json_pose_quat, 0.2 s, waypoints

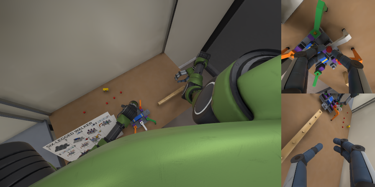R 426 -458 184, 1 81 -59, 44 53 73, 27, tips 0 -22 146, 12 21 147, -12 22 147. L 308 -38 106, -1 0 -100, 87 -50 -1, 16, tips 0 17 145, 12 -16 147, -12 -16 146. Base. Camera 88 -21 1005, 36 -12 -93, -32 -95 0
{"right": {"position": [0.426, -0.458, 0.184], "rotation": [0.096, -0.205, -0.869, -0.441], "gripper": 0.027, "thumb": [0.000, -0.022, 0.146], "index": [0.012, 0.021, 0.147], "middle": [-0.012, 0.022, 0.147]}, "left": {"position": [0.308, -0.038, 0.106], "rotation": [0.004, -0.866, -0.500, 0.003], "gripper": 0.016, "thumb": [0.000, 0.017, 0.145], "index": [0.012, -0.016, 0.147], "middle": [-0.012, -0.016, 0.146]}, "base": [0.000, 0.000, 0.000]}

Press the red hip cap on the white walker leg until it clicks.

{"right": {"position": [0.426, -0.457, 0.184], "thumb": [0.000, -0.022, 0.145], "index": [0.012, 0.022, 0.147]}, "left": {"position": [0.309, -0.038, 0.104], "gripper": 0.021, "thumb": [0.000, 0.019, 0.145], "index": [0.012, -0.018, 0.147], "middle": [-0.012, -0.019, 0.147]}}
